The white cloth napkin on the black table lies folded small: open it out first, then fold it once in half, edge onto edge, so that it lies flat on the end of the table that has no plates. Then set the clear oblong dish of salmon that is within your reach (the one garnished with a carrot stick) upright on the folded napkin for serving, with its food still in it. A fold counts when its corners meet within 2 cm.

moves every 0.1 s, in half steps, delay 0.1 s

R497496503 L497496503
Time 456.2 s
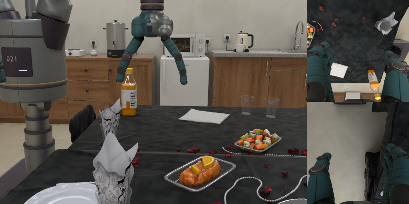C512 R356526471500600500600500493202t500381732i537616735m500616735r463616735e301379548 L499535529500600500400500507201t500620732i537383734m500383734r463383734e453360582

Li500497499r500497499
L499496501i500483493r500483493
Li500472487r500472487
Li500463478r500463478
hold
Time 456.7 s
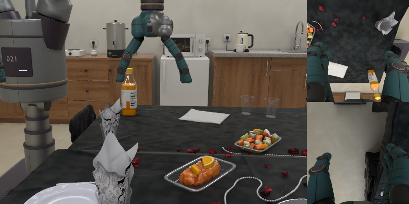C512 R356526471500600500600500493202t500381732i537616735m500616735r463616735e301379548 L499535529500600500400500507201t500620732i537356722m500383734r463356722e453360582

Li500480485r500480485
hold
hold
L500494506t500499500m500501500
L512490519500494500500t500494500m500506500
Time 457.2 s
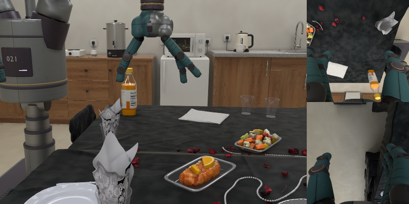C512 R356526471500600500600500493202t500381732i537616735m500616735r463616735e301379548 L499535529500600500400500507201t500620732i537336707m500383734r463336707e453360582

L526486537500486500500t500488500m500512500
L545480560500476500500t500489500m500512500
L559476578499470501500t500490500m500511500
L563474585497468500500t500493500m500511500
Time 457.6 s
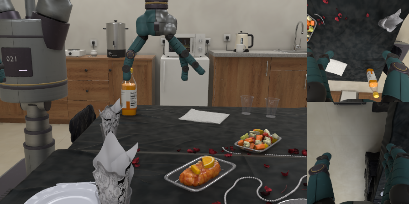C512 R356526471500600500600500493202t500381732i537616735m500616735r463616735e301379548 L507533538500600500400500494183t500608732i537336707m500396735r463336707e455358588

R500496503 L563474585500468500500t500494500m500511500
L562474584500468500500t500494499m500511499
R497498500 L563474585500468500500t500493499m500511499
L563474585500468500500t500492499m500512500
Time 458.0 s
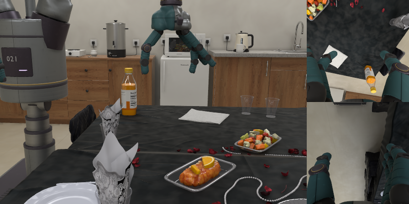C512 R356526471500600500600500493202t500381732i537616735m500616735r463616735e301379548 L520528555499600499404499470161t500600732i537336707m500410734r463336707e459355597

R497496503 L565474583500468500500t500492500m500513501
L565474583500468500500t500491500m500513501
L565474583501468499500t500491500m500512500
L562474584501470499500t500490500m500511500
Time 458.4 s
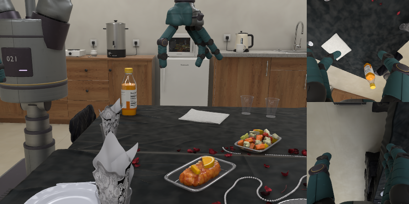C512 R356526471500600500600500493202t500381732i537616735m500616735r463616735e301379548 L533524570499600499413498451140t500592732i537336707m500424735r463336707e463355602

L563474585501470499500t500490500m500511500
L563474585500468500500t500490500m500512500
L565474583500468500500t500490500m500512500
L565474583501468499500t500489500m500512500
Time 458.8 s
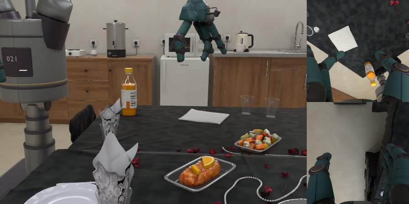C512 R356526471500600500600500493202t500381732i537616735m500616735r463616735e301379548 L548519589498600498429498429112t500580732i537336707m500439735r463336707e468357609

L562476584501468499500t500490500m500512500
L562476584501468499500t500490500m500512500
L562476584500470497500t500488500m500513500
L550478567500476497500t500488500m500513500
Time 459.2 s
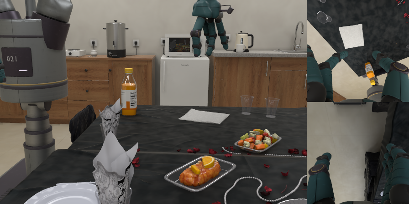C512 R356526471500600500600500493202t500381732i537616735m500616735r463616735e301379548 L560515604498600499446498416089t500570732i537336707m500452735r463336707e472360612

L535484551500482497500t500488500m500511500
L517490526t500488500m500506500
Lt500488500m500504500
Lt500488500
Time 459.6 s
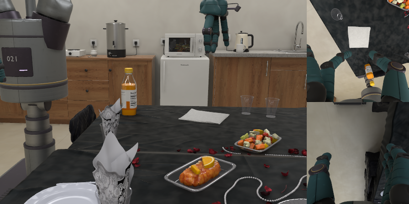C512 R356526471500600500600500493202t500381732i537616735m500616735r463616735e300379548 L569512615498600498458497409062t500556732i537336707m500465735r463336707e476363615

L497496500501500499500t500488500
Lt500488500
Lt500497499m500505498
R497498503 L499498501t500499500m500500499
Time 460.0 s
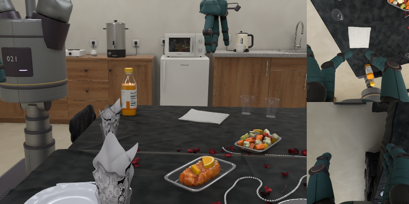C512 R356526471500600500600500494202t500381732i537616735m500616735r463616735e301379548 L569512615499600498458498409045t500540732i537336707m500467735r463336707e476363615

R497506503e506516497 L496506502t500495500m500499500e506516503
R497516503e506528497 L496516502t500491498i500502502m500509497r500502502e506528503
R497530503e506542497 L497528503t500485496i500507506m500521493r500507506e504540498
R499538501e506548497 L499538501t500499500i500499499m500498501r500499499e506550497
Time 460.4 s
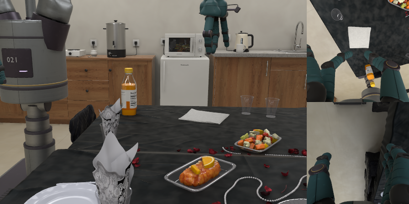C512 R356529471500600500600500493202t500381732i537616735m500616735r463616735e301383548 L569515615499600499458498409034t500535731i537337708m500473733r463337708e476367615

R499548501e507556495 L499548501e507556495
R499552501e505558494 L497552503e508558494
R497546503e505554494 L497544503e507554495
R497540503e506548497 L497538503t500501501e506550497
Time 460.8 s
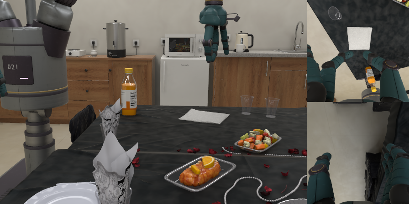C512 R356539471500600500600500493202t500381732i537616735m500616735r463616735e301391548 L569525615499600498458498409037t500535731i537336707m500469734r463336707e477375615

R497534503e504546498 L497534503m500499500e504548498
R500536503e504548498 L497536503e504550496
R500538503e506550497 L499538501e504552496
R499542501e506552497 L499540501e506552497
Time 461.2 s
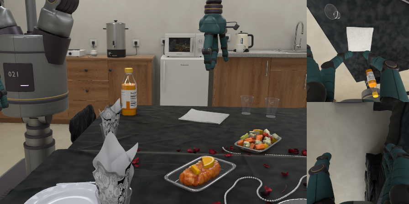C512 R356547471500600500600500493202t500381732i537616735m500616735r463616735e301400548 L569533615499600498458498409040t500536732i537336707m500468734r463336707e476383615

R497538503e506550497 L500538503e506550497
R497538503e506548497 L497536503e506550497
R497536503e504548498 L497536503e504550496
R499538501e504550498 L497538503e504550496
